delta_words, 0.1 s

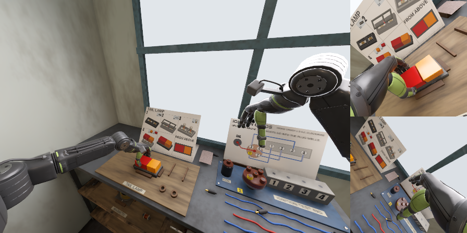R 257 214 344, 0 100 0, -1 0 100, 96, tips 15 -12 123, 21 106 124, 4 106 125, -13 107 122, -28 104 102. L -175 493 504, 0 100 0, -43 0 -90, 50, tips 15 -13 124, 21 -78 125, 4 -79 125, -12 -79 121, -28 -75 109. Base. Camera 559, 0 40 91, 100 0 0

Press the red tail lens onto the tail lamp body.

R right 0 L left 1 down 10 near 2 tipnear 1 close 15t501470493i500516497m500508499r500504500l500500500 B500500500
